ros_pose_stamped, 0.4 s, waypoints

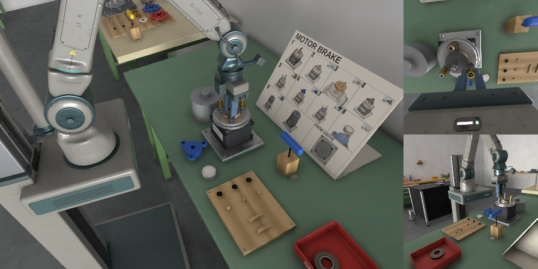R 485 -29 167, -1 0 -100, 17 -99 0, 17. Base. Camera 247 -672 737, 15 70 -70, 95 -29 -8
pose: {position: {x: 0.4852, y: -0.0292, z: 0.1673}, orientation: {x: -0.996, y: -0.084, z: 0.003, w: 0.001}}
gripper: {position: 0.0171}
base: {forward: 0.0000, left: 0.0000, turn_left: 0.000}

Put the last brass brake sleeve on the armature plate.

pose: {position: {x: 0.4850, y: -0.0297, z: 0.1570}, orientation: {x: -0.997, y: -0.083, z: 0.003, w: 0.001}}
gripper: {position: 0.0001}
